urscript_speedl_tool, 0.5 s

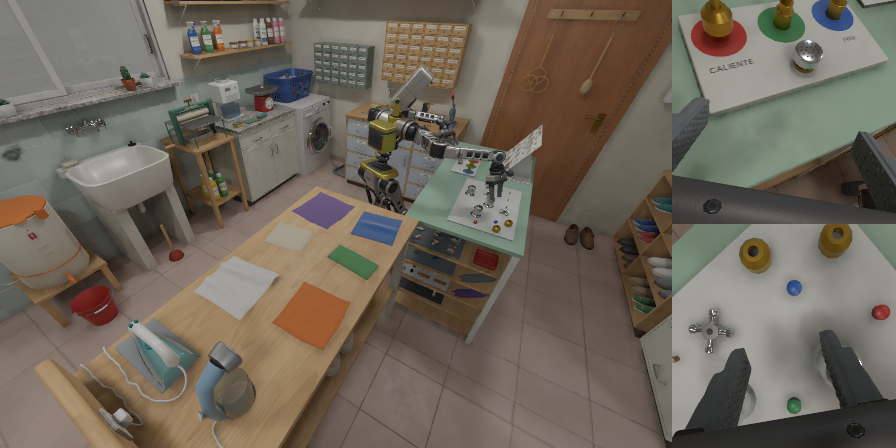R 856 814 1256, 15 93 -33, -87 -4 -50, 55. L 872 845 2015, 34 63 -70, -90 0 -43, 110. Base. Camera 1797, 0 63 78, 100 -1 0

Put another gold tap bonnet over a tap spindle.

speedl(in_tool([0.115, 0.126, 0.082, -0.06, 0.08, 0.34]), a=5) # right
rq_move(129) # right
speedl(in_tool([0.000, 0.000, 0.000, 0.00, 0.00, 0.00]), a=5) # left
rq_move(0) # left
set_base([0.000, 0.000, 0.000])
